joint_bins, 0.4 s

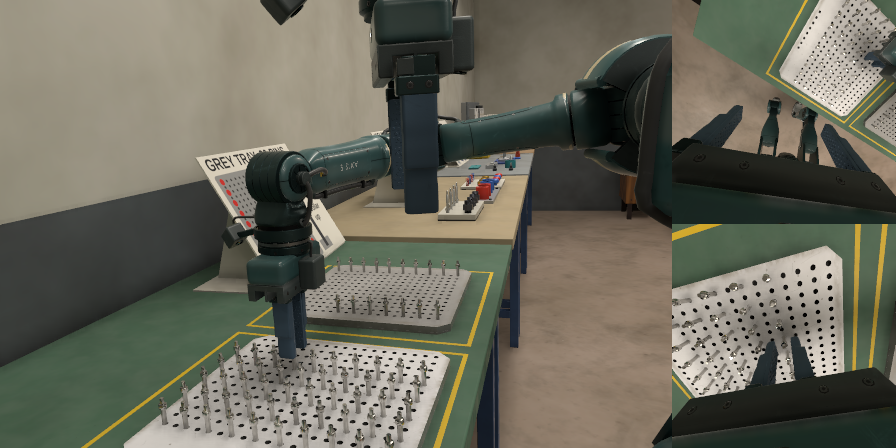R joints 82 23 -86 78 -98 89 -106, 530 -99 48, 0 0 -100, -33 -94 0, 20. L joints 112 37 -84 106 -68 103 -108, 397 126 268, 0 0 -100, 0 -100 0, 110. Torso joints 381. Base. Camera 436 520 319, 5 -98 -19, -100 -4 -7

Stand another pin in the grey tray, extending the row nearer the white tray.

126 128 127 127 126 125 127 35 128 128 128 128 128 128 128 255 128 128 128 128
